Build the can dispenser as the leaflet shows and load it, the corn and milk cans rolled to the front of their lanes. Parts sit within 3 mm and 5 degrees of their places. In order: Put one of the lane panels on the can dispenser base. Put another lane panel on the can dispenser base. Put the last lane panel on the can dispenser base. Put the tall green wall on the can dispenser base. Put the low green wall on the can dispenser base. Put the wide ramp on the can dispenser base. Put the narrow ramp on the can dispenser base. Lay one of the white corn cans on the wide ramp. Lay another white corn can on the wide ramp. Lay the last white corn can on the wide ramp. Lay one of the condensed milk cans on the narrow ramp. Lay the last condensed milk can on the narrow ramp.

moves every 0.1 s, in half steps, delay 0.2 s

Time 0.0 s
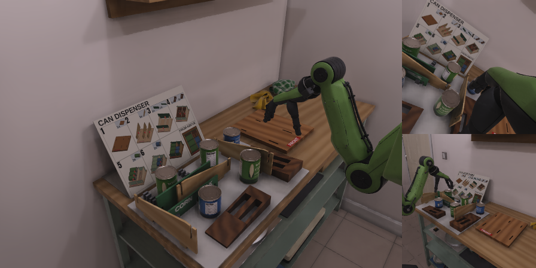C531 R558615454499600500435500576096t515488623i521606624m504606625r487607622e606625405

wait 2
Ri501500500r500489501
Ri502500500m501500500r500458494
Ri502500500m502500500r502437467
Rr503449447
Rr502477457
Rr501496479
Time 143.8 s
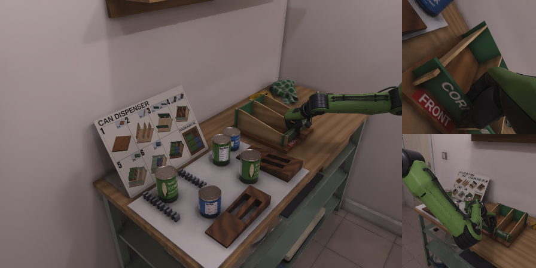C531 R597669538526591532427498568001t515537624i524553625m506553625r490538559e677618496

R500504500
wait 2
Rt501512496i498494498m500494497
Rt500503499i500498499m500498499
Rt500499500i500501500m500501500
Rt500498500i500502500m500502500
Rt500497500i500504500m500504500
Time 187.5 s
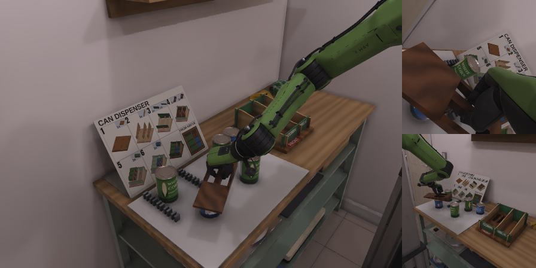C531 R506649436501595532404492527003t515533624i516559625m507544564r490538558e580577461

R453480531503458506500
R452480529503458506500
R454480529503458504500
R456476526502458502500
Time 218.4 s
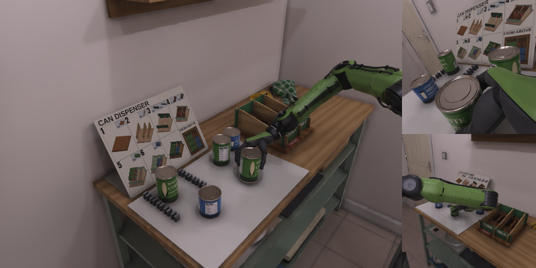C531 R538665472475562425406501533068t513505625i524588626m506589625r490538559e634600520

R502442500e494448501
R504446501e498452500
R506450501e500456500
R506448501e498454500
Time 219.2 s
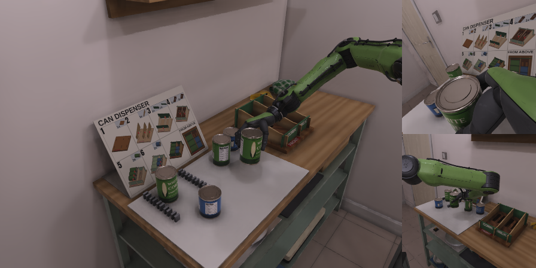C531 R538644472476561425405502532068t513505625i524588626m506589625r490538559e633579520

R506448501e498454500
R504448501e498454500
R504450501e500456500
R506450501e500456500
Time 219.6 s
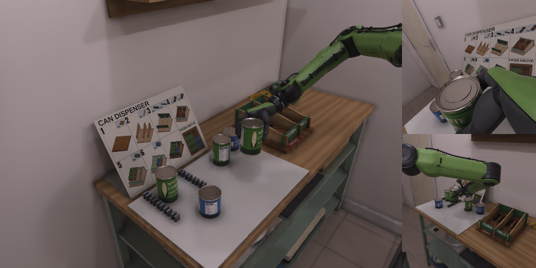C531 R538632472476561425405502532068t513505625i524588626m506589625r490538559e633566520

R506456501e504460499
R504466501e506468499
R504478501e506482499
Re502494500
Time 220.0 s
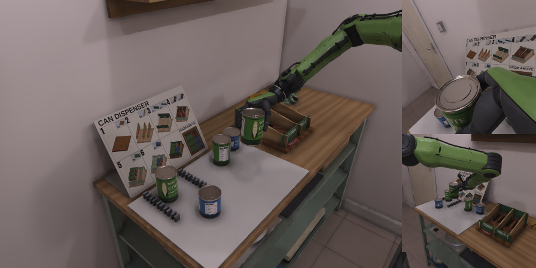C531 R538624472475561425405502532068t513505625i524588626m506589625r490538559e634559520

hold
R498498498
hold
hold
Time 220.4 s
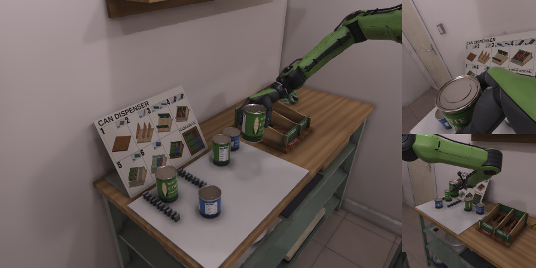C531 R539622472475562425406501533068t513505625i524588626m506589625r490538559e635557520

R500510512510504500500
R503526526522508500500
R505538538534512498500
R508540545542514495500
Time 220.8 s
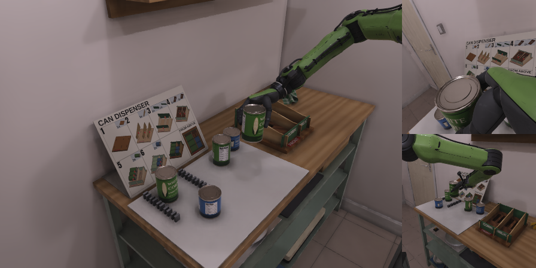C531 R539624474473565429406499535068t513505625i524588626m506589625r490538559e635557520

R512538553544514494500
R516534556544516494500
R520530555544516494500
R522524557543516492500
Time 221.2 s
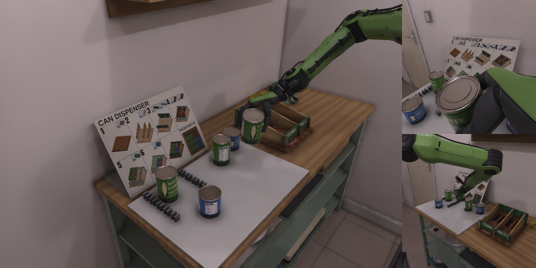C531 R541633485470584454410491543068t513505625i524587626m506588625r490538559e636558520

R525520559545516490500e504506499
R527514558543516488500e502506500
R531508557542516486500e502502500
R535502559542516484500e502500500
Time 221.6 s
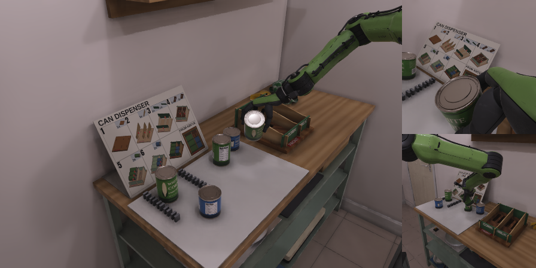C531 R545638497471594483414483548068t514505625i524587626m506588625r490538559e638560520

R537496558540516483500
R539490558540516483500
R542490555539518481500
R546492555537520477500
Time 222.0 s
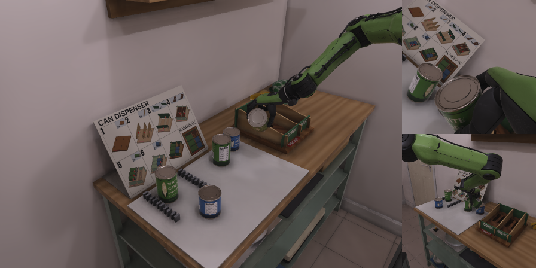C531 R553639513484597519418476553068t515505625i524587626m506588626r490538559e639561520

R553498560534522474500
R560506564532522472500
R567512567527524469500
R569514565523524469500
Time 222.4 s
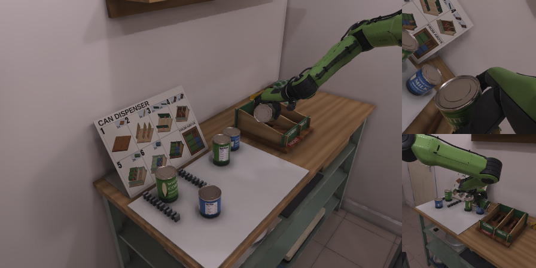C531 R564639527506589545422476558068t516505625i524587626m506588626r490538559e643567518

R558512551518520474500
R541506535513516481500
R519500517506508489500
R505496505
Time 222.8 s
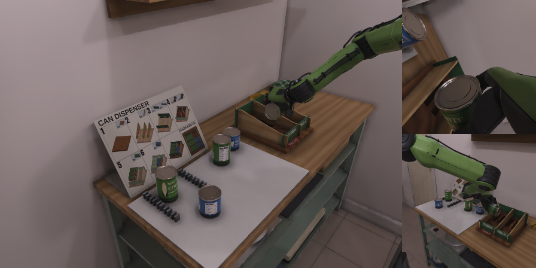C531 R577642539529579554427481566068t516505625i524587626m506588626r490538559e645571516

hold
hold
R495482497504502497500
R491468496508504497500
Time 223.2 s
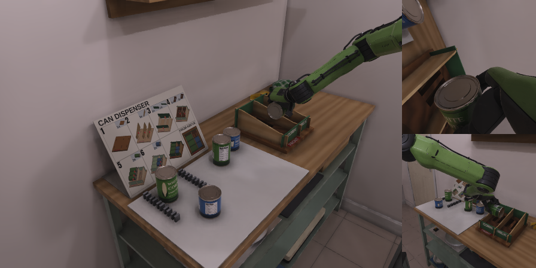C531 R580642542534576555429483568068t516505625i524587626m506588626r490538559e645573515

R491474496506504497500
hold
hold
R504498501
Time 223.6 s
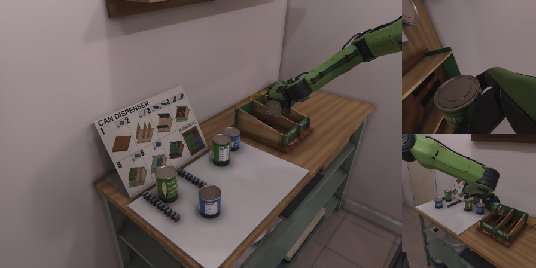C531 R579638541537573557430481569068t516505625i524587626m506588626r490538559e644573515

R504498501502498500500
R502498500
hold
R500498498
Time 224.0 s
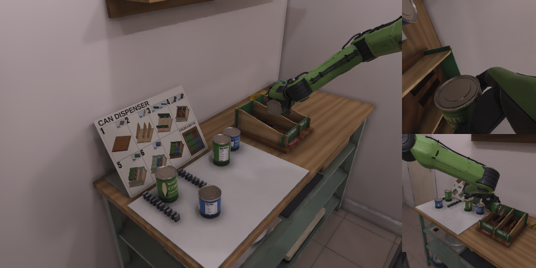C531 R579638542537573558430481569068t516505625i524587626m506588626r490538559e644573516

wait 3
R499498496
hold
hold
R499498496
hold
hold
R499496496
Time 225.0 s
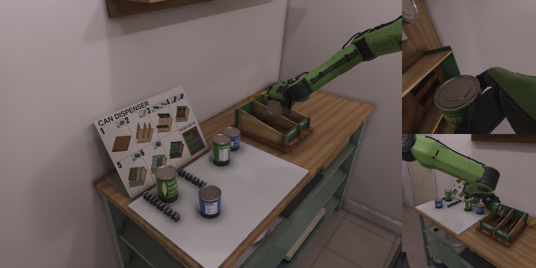C531 R579638542537573558429482568068t516505625i524587626m506588626r490538559e644573516

hold
R497496496
hold
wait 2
R502502498
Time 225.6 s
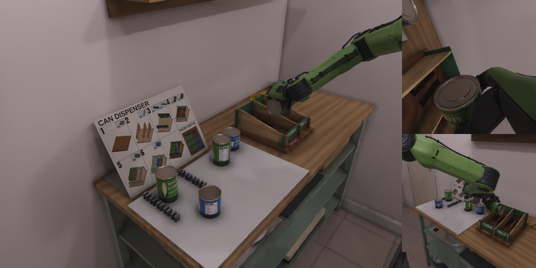C531 R579638542537573558429481568068t516505625i524587626m506588626r490538559e644573516

R502512498e500520498
R499528496e498536498
R497542496500500500500e500550498
R498550498e501554496
R500556498e503556495
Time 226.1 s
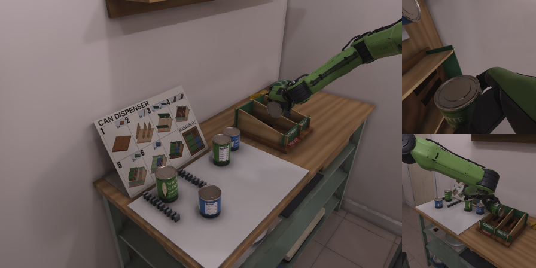C531 R579641542537573558430481569068t516505625i524587626m506588626r490538559e644576516

R501552496e502552498
R499544496e500548498
R497542496e500546498
R497544496e500548498
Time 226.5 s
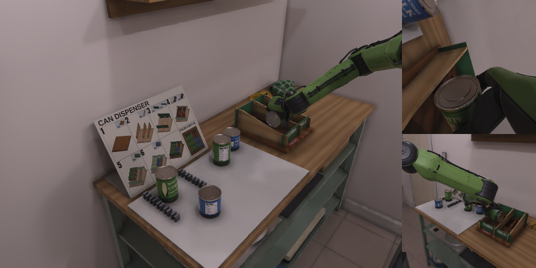C531 R579654542537573557430483569068t516505625i524587626m506588626r490538559e644590515

R499542496e500546500
R499532496e496540503
R499518496e498526500
hold
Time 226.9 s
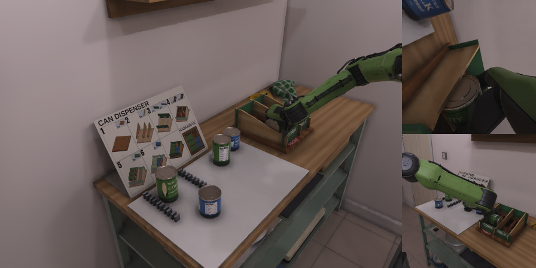C531 R579663542537573557430482569068t516505625i524587626m506588626r490538559e644599515

hold
hold
hold
R502500500t500519499i499491500m500491499
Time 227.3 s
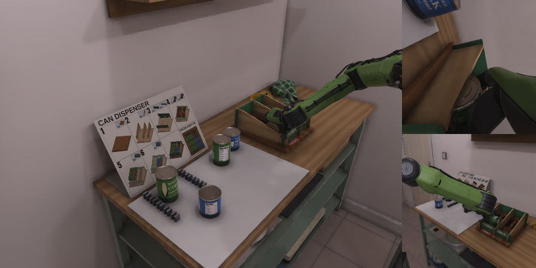C531 R579665541537573558430482569068t516505625i524587626m506588626r490538559e644600516

Rt500507500i500497500m500497500
R500500500t500499500i500501500m500501500
Rt500498500i500502500m500502500
Rt500497500i500503500m500503500
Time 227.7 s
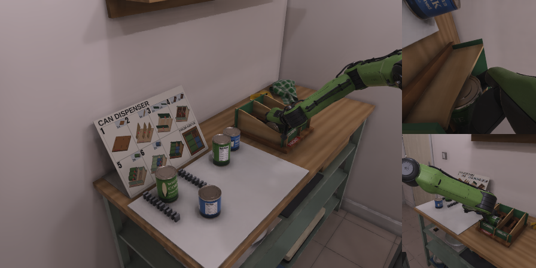C531 R579665542537573558430482569070t517503625i524588626m506589626r490538559e644600516

Ri500503500m500503500
Rt500498500
hold
hold
hold
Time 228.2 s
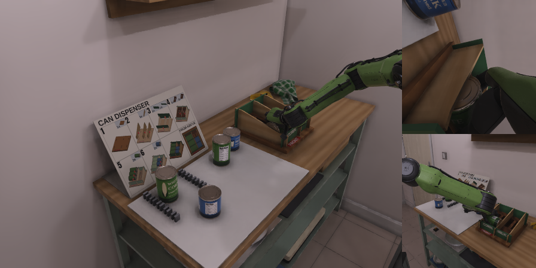C531 R579665542537573558430482569077t517500625i524592626m506592626r490538559e644600516

Rt499501500
hold
hold
R500494498
